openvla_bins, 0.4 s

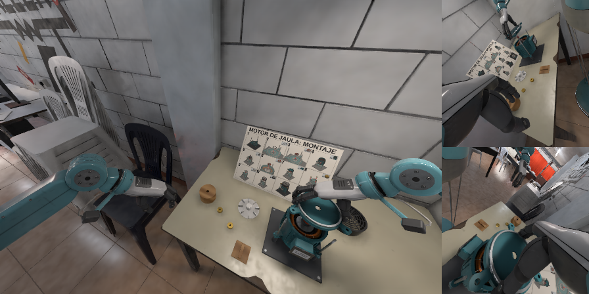R 293 188 447, 0 77 63, -89 -28 35, 96, tips 15 -20 119, 21 112 121, 4 111 123. L -194 190 472, 0 77 63, -93 23 -28, 48, tips 15 -16 125, 24 -78 125, 6 -79 126. Base. Camera 1432, 0 -78 -63

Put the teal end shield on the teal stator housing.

127 133 131 128 127 128 255 128 128 128 128 128 128 128 128 128 128 128 128 128 128 128 127 128 128 128 128 128 128 128 128 128 128 128 128
